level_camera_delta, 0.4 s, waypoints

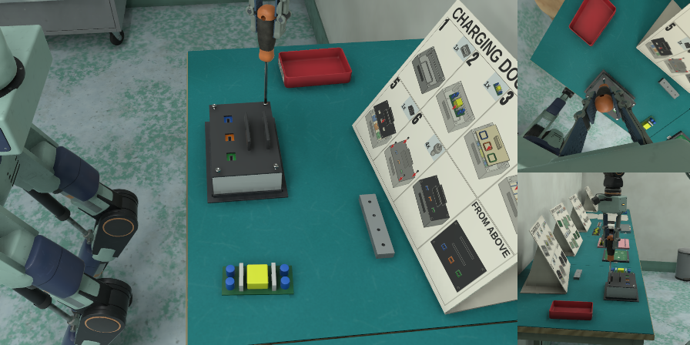R 17 451 764, -1 100 -2, 88 0 -47, 31. Base. Camera 687, 0 74 68, 100 0 0

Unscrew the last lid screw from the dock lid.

R498506500501389500470 B500500500
